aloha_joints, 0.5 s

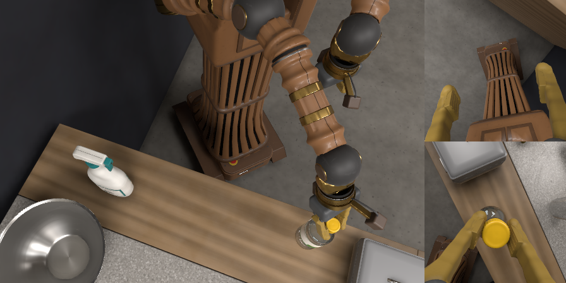R joints 127 -13 -9 55 19 -48 -7, 692 -159 235, 41 4 -91, 10 -100 0, 25. L joints 147 -9 43 84 -18 -67 49, 429 -36 280, 0 0 -100, 0 -100 0, 100. Torso joints 474. Camera 681 -442 970, -34 17 -93, 42 91 1
[2.573, -0.152, 0.751, 1.462, -0.317, -1.165, 0.847, 1.00, 2.209, -0.218, -0.164, 0.955, 0.328, -0.838, -0.130, 0.25, 0.474]

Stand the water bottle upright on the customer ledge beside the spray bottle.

[2.574, -0.153, 0.751, 1.463, -0.317, -1.164, 0.847, 1.00, 2.307, -0.049, -0.033, 1.131, 0.291, -0.788, -0.528, 0.00, 0.474]
